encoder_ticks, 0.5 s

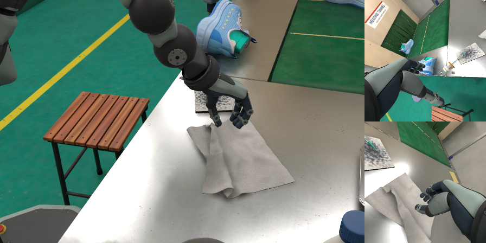R joints 140 -1 -45 120 -39 10 -13, 466 -382 75, -1 0 -100, 99 -14 -1, 19, tips 12 24 105, 18 55 106, 3 55 105, -11 56 102. L joints 159 -5 60 105 51 -23 20, 434 -49 235, 0 0 -100, -100 0 0, 81, tips 13 10 103, 18 -89 104, 3 -89 105, -11 -90 102. Torso joints 631. Camera 130 -946 543, 32 75 -58, 90 -43 -5
3642,2042,1538,3412,1603,2156,1897,19,12,24,105,18,55,106,3,55,105,-11,56,102,3862,1994,2733,3245,2625,1783,2270,81,13,10,103,18,-89,104,3,-89,105,-11,-90,102,631

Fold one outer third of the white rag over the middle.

3656,2122,1485,3420,1548,2144,1766,13,13,27,104,18,52,105,3,54,105,-11,54,102,3862,1993,2733,3245,2625,1782,2270,81,13,10,103,18,-89,104,3,-89,105,-11,-90,102,631
